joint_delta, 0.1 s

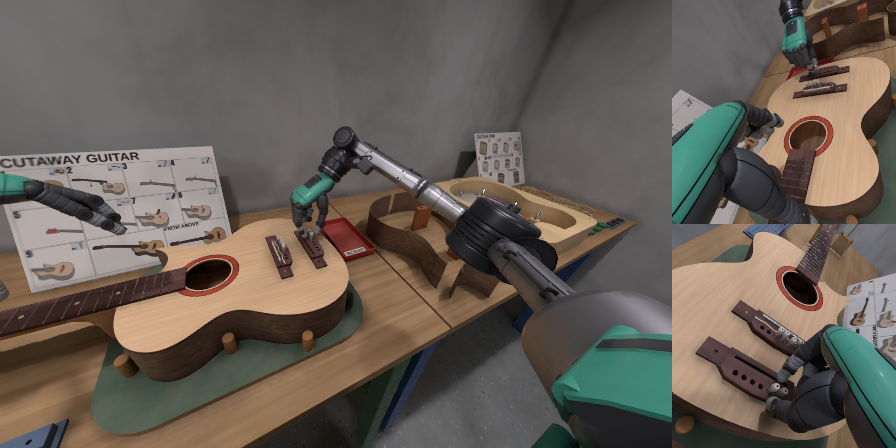R joints 87 41 -64 65 110 -93 -64, 565 -206 994, -8 0 -100, -2 100 0, 9, tips 15 30 125, 15 64 126, 6 44 70, -10 40 64, -21 39 58. L joints 66 51 -28 105 100 -83 -9, 483 154 1102, -6 -27 -96, -53 82 -20, 96, tips 15 12 123, 21 -106 124, 4 -106 125, -13 -107 122, -28 -104 102. Torso joints 232. Base. Camera 145 -42 1304, 74 -41 -54, -45 -89 6

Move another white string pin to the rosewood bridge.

R501499500499500499501501t500500500i500500500m500500501r500501501l500500501 B500500500
